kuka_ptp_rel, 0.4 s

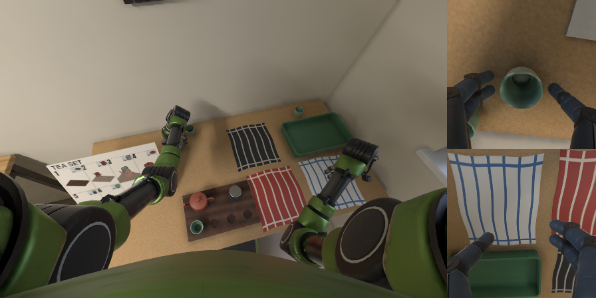R joints 35 -1 120 -23 -86 -148, 392 -491 943, 0 0 -100, -31 95 0, 77, tips 0 -48 145, 12 47 147, -12 47 147. L joints -1 26 59 -38 -98 -72, 598 281 799, 0 0 -100, -32 95 0, 75, tips 0 47 146, 12 -46 147, -12 -45 147. Torso joints 667. Base. Camera 99 1 1655, 48 1 -88, 2 -100 0

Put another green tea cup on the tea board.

R: GRIP(77.5)
L: GRIP(59.4)
L: SET_thumb({thumb_x 0.0, thumb_y -6.2, thumb_z 0.0})
L: SET_index({index_x 0.0, index_y 6.3, index_z 0.0})
L: SET_middle({middle_x 0.0, middle_y 6.3, middle_z 0.0})
